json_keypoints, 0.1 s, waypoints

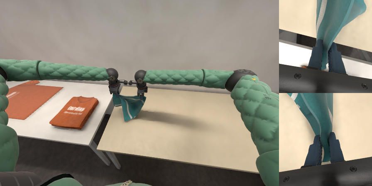R 688 70 224, 13 -1 -99, 99 1 12, 15. L 685 268 224, 12 -1 -99, -99 0 -12, 12. Base. Camera 149 15 744, 75 10 -66, 13 -99 0
{"right": {"points": [673.2, 71.0, 342.7, 671.0, 70.2, 221.5, 705.3, 70.7, 225.8]}, "left": {"points": [671.0, 268.4, 342.8, 669.5, 267.8, 221.7, 701.4, 267.8, 225.6]}, "base": [0.0, 0.0, 0.000]}

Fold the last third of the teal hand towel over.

{"right": {"points": [671.3, 70.9, 341.6, 673.4, 70.1, 220.8, 701.5, 70.5, 224.6]}, "left": {"points": [669.0, 268.2, 342.1, 671.8, 268.0, 221.4, 698.2, 268.0, 224.9]}, "base": [-0.1, 0.5, 0.001]}
